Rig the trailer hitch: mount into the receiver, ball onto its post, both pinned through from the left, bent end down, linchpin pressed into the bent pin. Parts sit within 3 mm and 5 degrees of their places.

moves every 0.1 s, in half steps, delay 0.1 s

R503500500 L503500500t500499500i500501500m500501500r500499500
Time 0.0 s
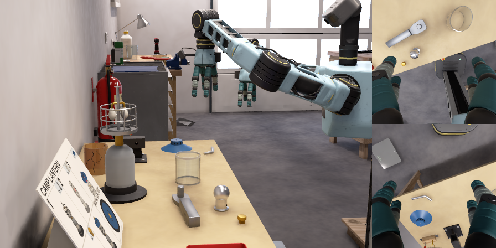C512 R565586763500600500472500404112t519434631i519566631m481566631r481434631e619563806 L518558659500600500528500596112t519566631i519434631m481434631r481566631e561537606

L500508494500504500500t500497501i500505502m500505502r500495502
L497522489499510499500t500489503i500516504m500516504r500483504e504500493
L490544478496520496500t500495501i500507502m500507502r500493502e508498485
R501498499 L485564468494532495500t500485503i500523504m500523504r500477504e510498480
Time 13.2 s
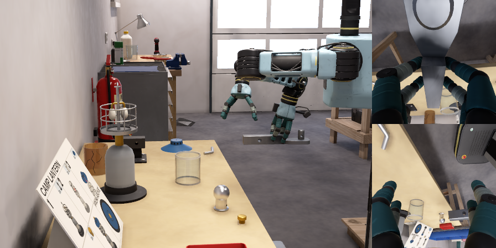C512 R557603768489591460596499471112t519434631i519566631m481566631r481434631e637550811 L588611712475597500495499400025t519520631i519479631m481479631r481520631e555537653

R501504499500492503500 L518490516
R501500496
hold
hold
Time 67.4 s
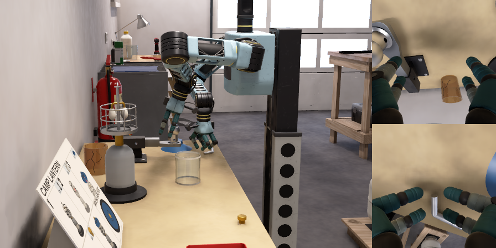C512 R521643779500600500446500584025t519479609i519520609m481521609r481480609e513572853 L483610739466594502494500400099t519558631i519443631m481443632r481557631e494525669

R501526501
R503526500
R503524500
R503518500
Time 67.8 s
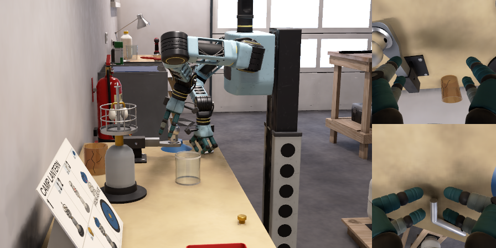C512 R521647779501600500446500584025t519479609i519520609m481521609r481480609e514573853 L483610739466594502494500400099t519558631i519443631m481443632r481557631e494525669

R501514501
hold
hold
hold
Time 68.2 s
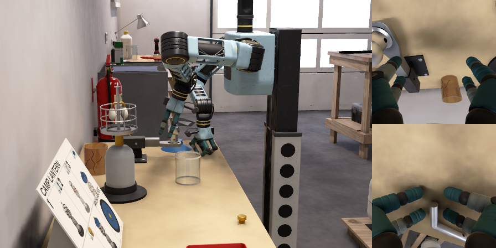C512 R521649779501600500446500584025t519479609i519520609m481521609r481480609e514574852 L483610739466594502494500400099t519558631i519443631m481443632r481557631e494525669

hold
Rt500505500i500495500m500495500r500505500
hold
Rt500505500i500495500
Rt500505500i500495500m500495500r500505500
Rt500505500i500495500m500495500r500505500
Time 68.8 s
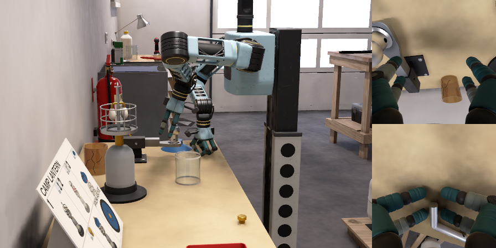C512 R521649779501600500446500584016t519484609i519516609m481516609r481484609e514574852 L483610739466594502494500400099t519558631i519443631m481443632r481557631e494525669

Rt500505500i500495500r500505500
Rt500505500i500495500m500495500r500505500
Rt500505500i500495500m500501500r500499500
Rt500505500i500495500m500501500r500499500
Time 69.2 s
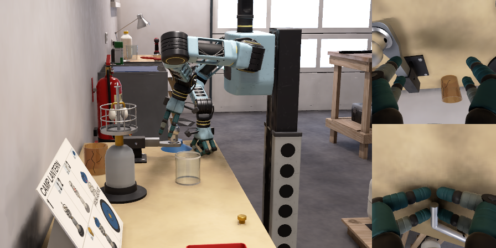C512 R521649779501600500446500584004t519490609i519510609m481512609r481488609e514574852 L483610739466594502494500400099t519558631i519443631m481443632r481557631e494525669

Rt500505500i500495500
Rt500500499i500499499m500497498r500504498
Rm500496498
hold
Rt500502499i500497498m500495498r500505498
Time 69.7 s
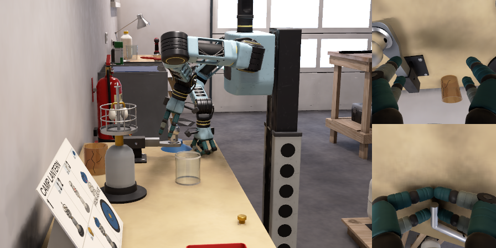C512 R521649779501600500446500584000t519493609i519507609m481512609r481488609e514574852 L483610739466594502494500400099t519558631i519443631m481443632r481557631e494525669

Rt500503498i500496497m500493497r500507497
hold
Rt500501500i500499500m500496499r500504499
Rr500503498
hold
R503498500i500499499r500504498
R503494500
R503486500
R503480500
R503480500m500497498r500503498
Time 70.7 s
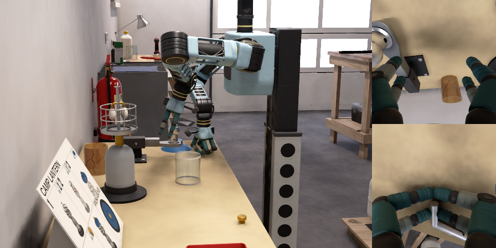C512 R521648779501600500445500584000t519493609i519507609m481511610r481489610e514574853 L483610739466594502494500400099t519558631i519443631m481443632r481557631e494525669

Ri500498499m500498499r500502499
Rt500502499
hold
hold
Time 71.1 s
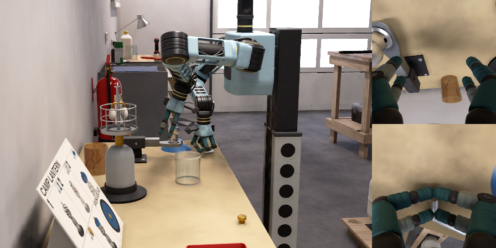C512 R521646779501600500446500584000t519494609i519507609m481508608r481492608e514573853 L483610739466594502494500400099t519558631i519443631m481443632r481557631e494525669

R506496503501492501500
R510492507501484501500t500496500i500503500m500504501r500496501
R516488515500474500500t500488501i500511501m500512502r500488502
R521484519500464500500t500484501i500517501m500516502r500484502
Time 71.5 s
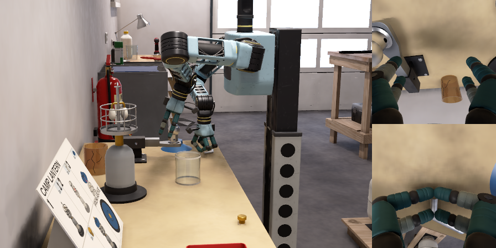C512 R522645780500600501442500581000t519492609i519508609m481509608r481491608e514573853 L483610739466594502494500400099t519558631i519443631m481443632r481557631e494525669

R523482523500458500500t500485501i500515501m500514501r500486501
R526482525500456500500t500491500i500510500
R527482524500454500500
R527484524500456500500
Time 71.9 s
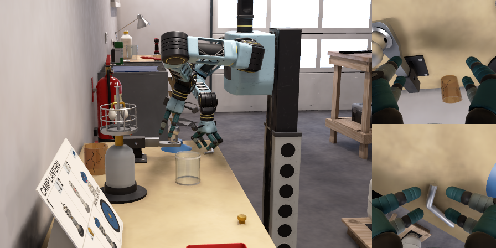C512 R525643783500600500426500567032t519475610i519524610m481524610r481476610e514570856 L483610739466594502494500400099t519558631i519443631m481443632r481557631e494525669

R524486519500462500500
R518488516500470500500
R510490509500480500500
R506494505
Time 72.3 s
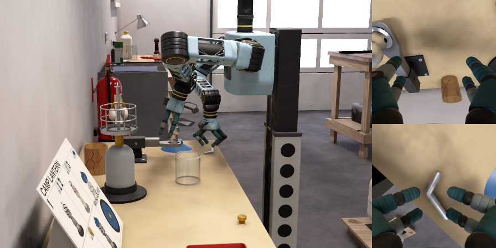C512 R528641786500600500414500551034t519475610i519525610m481525610r481475610e515567859 L484610739466594502494500400099t519558631i519443631m481443632r481557631e494525669

hold
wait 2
Rt500499502i500501502m500501502r500498502
Rt500490512i500510512m500510512r500490512
Rt500477520i500525520m500525520r500475520
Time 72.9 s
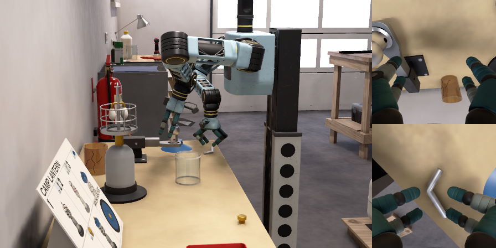C512 R529640787500600500412500548035t519474610i519525610m481525610r481475610e516566860 L483610739466594502494500400099t519558631i519443631m481443632r481557631e494525669

Rt500468518i500535518m500534518r500466518
Rt500471509i500530510m500530510r500470510
Rt500482502i500516504m500516504r500483504
Ri500509500m500509500r500491500
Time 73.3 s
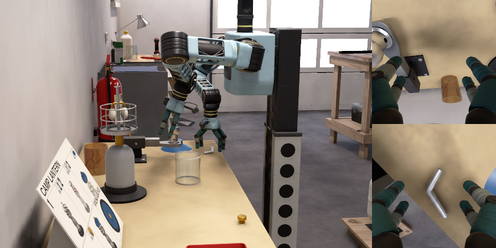C512 R529640787500600500412500548099t519442631i519557631m481557631r481443631e516566860 L483610739466594502494500400099t519558631i519443631m481443632r481557631e494525669

Ri500504500r500496500
hold
R503500500t500512500i500488500m500488500r500512500
R503502500i500488500r500512500
R503504500t500511500i500489500m500489500r500511500
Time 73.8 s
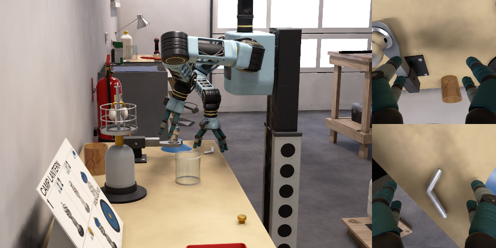C512 R529640787500600500412500548110t519437631i519564631m481563631r481437631e516566860 L483610739466594502494500400099t519558631i519443631m481443632r481557631e494525669

Rt500511499i500490499m500490499r500510499
Rt500511500i500489500m500489500r500511500
R501502499t500511500i500489500m500489500r500511500
R501504499t500512500i500488500m500488500r500512500
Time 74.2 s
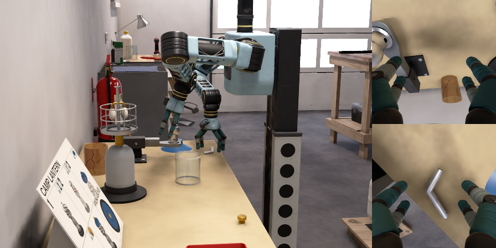C512 R529641787500600500412500548079t519453631i519549631m481548631r481451631e516567860 L483610739466594502494500400099t519558631i519443631m481443632r481557631e494525669

Rt500512500i500489500m500489500r500511500
R501504499t500512500i500489500m500489500r500511500
Rt500512500i500488500m500488500r500512500
R503502500t500507500i500488500m500488500r500512500
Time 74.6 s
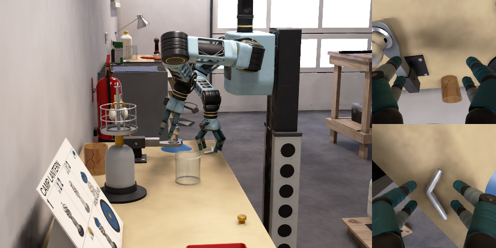C512 R529641787500600500412500548052t519468631i519536631m481535631r481464631e516567859 L483610739466594502494500400099t519558631i519443631m481443632r481557631e494525669

R503502500t500505500i500490500m500495500r500507500
R503504500t500504500i500494500m500494500r500506500
Rt500503499i500496499m500496499r500504499
R501504499t500507498i500492497m500490497r500510497
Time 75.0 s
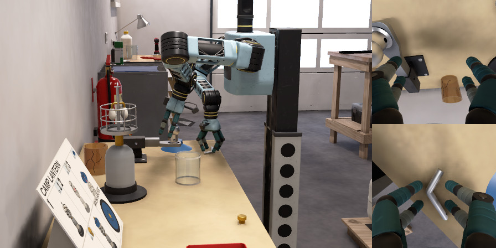C512 R529642787500600500412500548032t519476631i519524631m481526631r481474631e516567859 L483610739466594502494500400099t519558631i519443631m481443632r481557631e494525669

R501504499t500501500i500499500m500498500r500502500
Rt500499501
R501504499m500503501r500497501
hold
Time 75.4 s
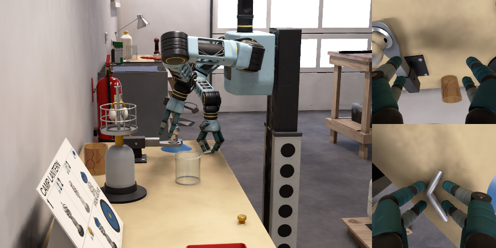C512 R529643787500600500412500548026t519479631i519521631m481521631r481479631e516567859 L483610739466594502494500400099t519558631i519443631m481443632r481557631e494525669

R500504500
hold
R500504500
hold
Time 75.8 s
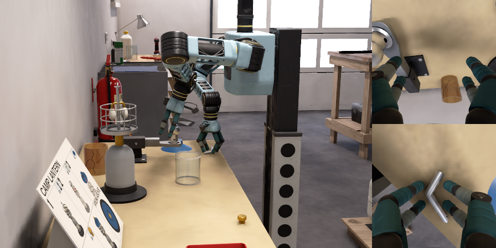C512 R529643787500600500412500548028t519478631i519522631m481523631r481477631e516567859 L483610739466594502494500400099t519558631i519443631m481443632r481557631e494525669

R503504500
hold
R503504500
hold
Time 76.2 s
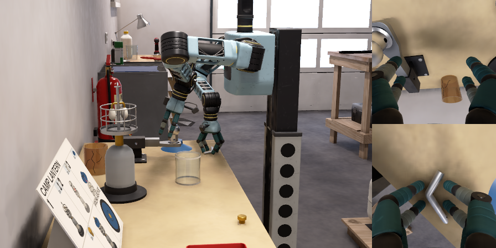C512 R529644787500600500412500548028t519478631i519522631m481523631r481477631e516568859 L483610739466594502494500400099t519558631i519443631m481443632r481557631e494525669

R501502499
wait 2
R501502499t500505500i500495500m500495500r500505500
hold
Rt500506500i500495500m500495500r500505500
R500504500t500506500i500495500m500495500r500505500
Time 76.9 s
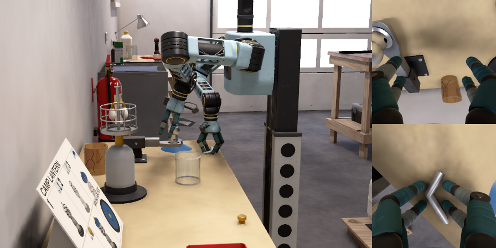C512 R529644787500600500412500548023t519481631i519520631m481520631r481480631e516568859 L484610739466594502494500400099t519558631i519443631m481443632r481557631e494525669

Rt500506500i500495500m500495500r500505500
Rt500506500i500495500m500495500r500505500
R501504501t500506500i500494500m500495500r500505500
Rt500501500i500499500m500500499r500505500
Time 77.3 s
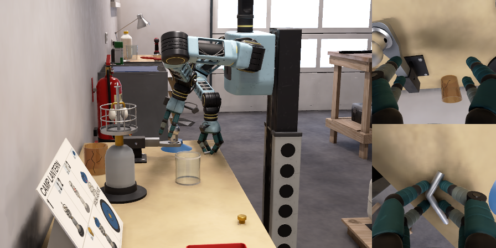C512 R529644787500600500412500548013t519486632i519516632m481515632r481486631e516568859 L484610739466594502494500400099t519558631i519443631m481443632r481557631e494525669

Rt500504498i500494498m500495498r500504498
R501504501503500500500t500508496i500488495m500488495r500510495
Rt500512495i500482492m500482493r500515493
Rr500515493
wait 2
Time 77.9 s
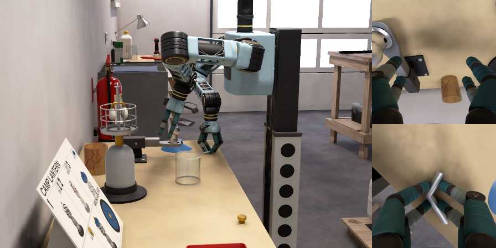C512 R529644787500600500412500548010t519488631i519514631m481513631r481488630e516568859 L483610739466594502494500400099t519558631i519443631m481443632r481557631e494525669

R503498500
R503490500
R503484500
R501478499
R501482499
hold
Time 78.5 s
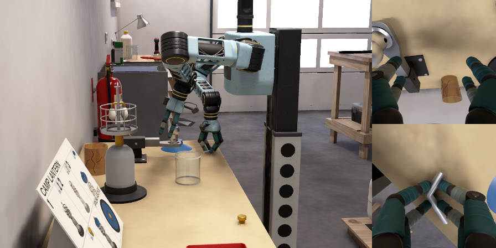C512 R529642787500600501412500548009t519489631i519514631m481513631r481488630e516567859 L483610739466594502494500400099t519558631i519443631m481443632r481557631e494525669

R503494500
Rt500506498i500490496r500510496
Rm500491496
Rt500500502i500502503m500501503r500499503
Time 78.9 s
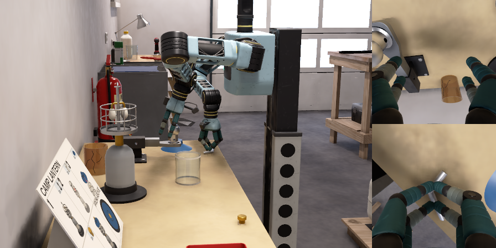C512 R529641787500600501412500548000t519494629i519506628m481506628r481494628e515567859 L483610739466594502494500400099t519558631i519443631m481443632r481557631e494525669

Rt500501502i500501503
R503500500500502500500t500488501i500511502m500511502r500488502
R501502501500506500500t500484500i500515500m500515500r500485500
R500502503500510500500i500515500r500486500
R500502503500512500500i500508500r500492500
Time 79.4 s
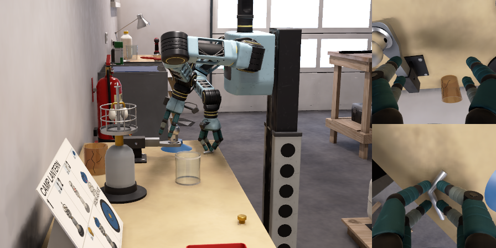C512 R529641787500600501413500549013t519485631i519514631m481514631r481485631e516567859 L483610739466594502494500400099t519558631i519443631m481443632r481557631e494525669

R500502503499514501500
R499502501499514501500
R499504501499514501500
R499506501
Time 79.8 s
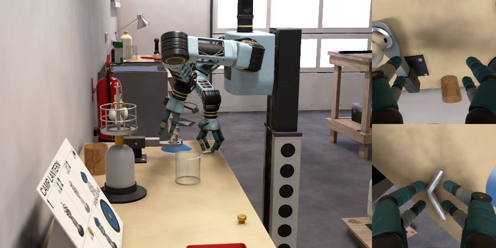C512 R529641788500600500416500555028t519478631i519522631m481522631r481478631e517567860 L483610739466594502494500400099t519558631i519443631m481443632r481557631e494525669

R501510501
R501512499
R501512499
R501512499
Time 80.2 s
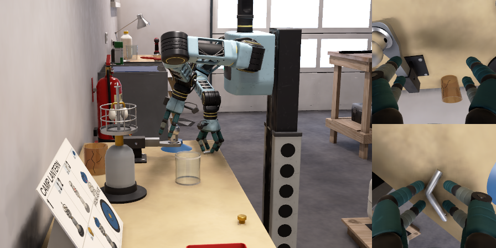C512 R529643788500600500419500558028t519478631i519522631m481522631r481478631e517567860 L483610739466594502494500400099t519558631i519443631m481443632r481557631e494525669

R503510500
hold
hold
hold
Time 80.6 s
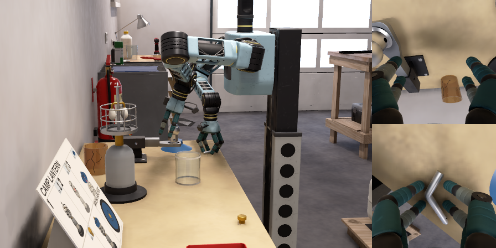C512 R529644788500600500419500558028t519478631i519523631m481522631r481478631e517568860 L484610739466594502494500400099t519558631i519443631m481443632r481557631e494525669

Rt500504500i500495500m500496500r500504500
hold
Rt500504500m500496500
Rt500504500i500495500m500496500r500504500
Rt500504500i500495500m500496500r500504500
Rt500504500i500495500m500496500r500504500
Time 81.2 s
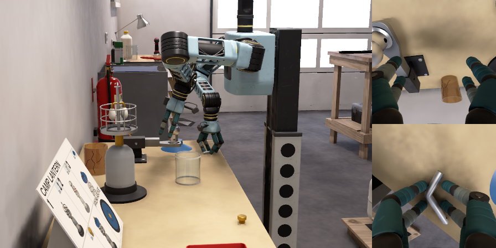C512 R529644788500600500419500558019t519483631i519519631m481518631r481481631e517568860 L484610739466594502494500400099t519558631i519443631m481443632r481557631e494525669

Rt500504500i500495500m500496500r500504500
Rt500504500i500495500m500496500r500504500
Rt500499500i500495500m500496500r500504500
Rt500499500i500499500m500501500r500504500
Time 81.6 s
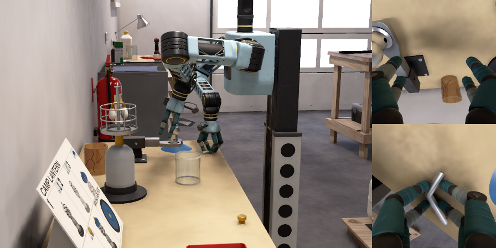C512 R529644788499600500419499558014t519486631i519517632m481514631r481485631e517568860 L483610739466594502494500400099t519558631i519443631m481443632r481557631e494525669

Rt500502500i500497499m500499500r500501500
Rt500506498i500492497m500494497r500506497
Rm500492497
Rr500506498
hold
Rm500494498
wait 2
R501496499
R501492499
R501490499
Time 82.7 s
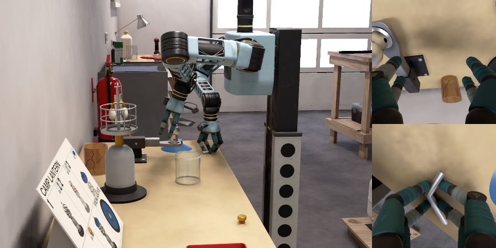C512 R529644788499600500419500558012t519488631i519515631m481513630r481487631e517568860 L483610739466594502494500400099t519558631i519443631m481443632r481557631e494525669

hold
hold
Ri500496499
Rr500502499
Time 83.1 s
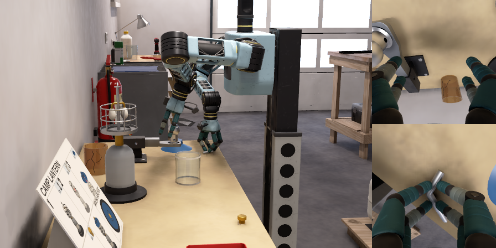C512 R529643788500600500419500558004t519490629i519511630m481509629r481490629e517567860 L483610739466594502494500400099t519558631i519443631m481443632r481557631e494525669

hold
Ri500499500m500499500
R501498499t500501500r500501500
R501494499t500499500i500501500m500501500r500499500
R500494500t500496500i500503500m500503500r500496500
Rt500494500i500506500m500506500r500494500
Rt500490501i500509501m500510501r500490501
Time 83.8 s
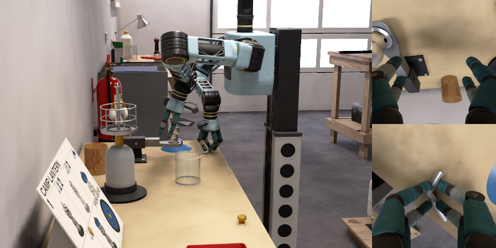C512 R528642788500600500419500558008t519488629i519513630m481511629r481488629e517567860 L483610739466594502494500400099t519558631i519443631m481443632r481557631e494525669

R503498500t500491501i500508501m500509501r500491501
Rm500507501r500493501
Rt500497501r500496501
Ri500502500
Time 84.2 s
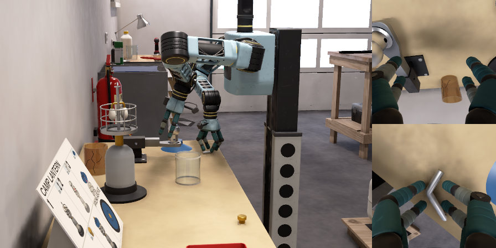C512 R528642788500600500419500558026t519479630i519521631m481520630r481479630e517567861 L483610739466594502494500400099t519558631i519443631m481443632r481557631e494525669

R499500499
R496500499m500501500 B498500500
R493500499 B496500500
R491500498 B495500500
R489500498 B494500500
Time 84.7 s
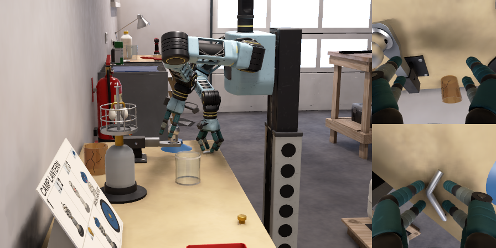C512 R528642788500600500419500558028t519478631i519522631m481522631r481478631e518567861 L484610739466594502494500400099t519558631i519443631m481443632r481557631e494525669

R483500498 B492500500
R479500500 B490500500
R476498500500500500500 B489500500
R472498499 B489500500
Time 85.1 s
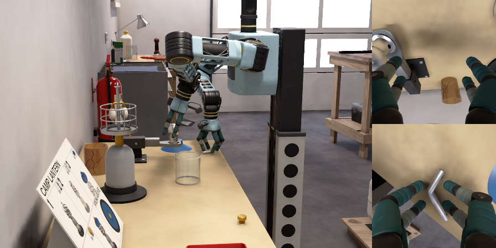C512 R529642788500600500419500558028t519478631i519522631m481522631r481478631e520566861 L488610739466594502494500400099t519558631i519443631m481443632r481557631e498525670

R469498499 B488500500
R464500498 B486500500
R463500496 B485500500
R463500496 B484500500
